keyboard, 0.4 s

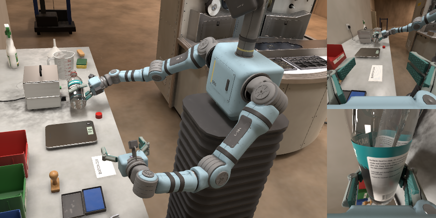R -378 773 1299, -82 32 -47, 15 92 36, 70. L -83 659 801, -38 18 91, 92 0 39, 120. Camera 870, 5 53 85, 100 -9 0

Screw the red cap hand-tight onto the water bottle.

R> r3 w2 i7 q1 j1 x4
